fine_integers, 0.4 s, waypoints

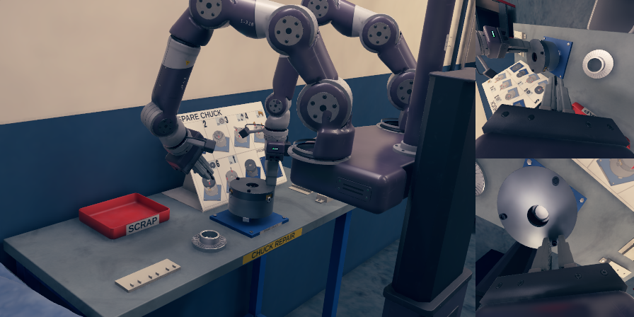R 354 -36 123, 0 0 -100, 68 -73 0, 17. L 374 208 191, 2 -71 -71, -2 71 -71, 4. Base. Camera -486 1050 616, 64 -71 -30, -73 -68 7
35445,-3556,12312,29222,11502,-79,1670,37433,20820,19074,-410,28922,-11952,428,0,0,0

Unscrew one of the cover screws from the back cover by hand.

35435,-3573,12314,29193,11566,-76,0,37443,20807,19079,-411,28923,-11955,0,3,-3,0
